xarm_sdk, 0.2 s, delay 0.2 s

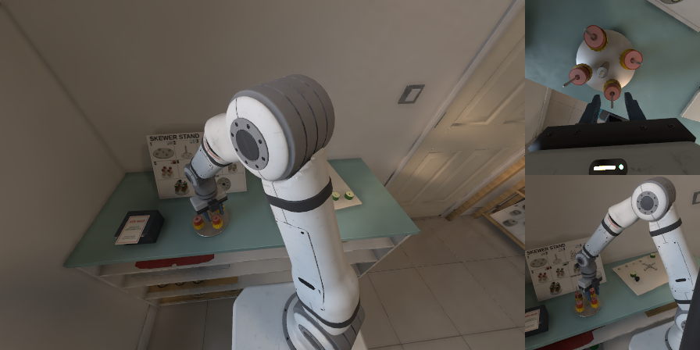R 399 290 103, 0 0 -100, 52 -85 0, 44. Base. Camera 6 143 671, 72 -6 -69, -9 -100 0
arm.set_servo_cartesian([398.8, 289.8, 102.9, 179.9, -0.1, 31.5])
arm.set_gripper_position(337)
base.move(0.0, 0.0, 0.0)

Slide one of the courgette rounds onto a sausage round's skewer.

arm.set_servo_cartesian([419.0, 254.8, 156.8, 180.0, 0.0, 23.9])
arm.set_gripper_position(476)
base.move(-0.1, 0.1, 0.0)
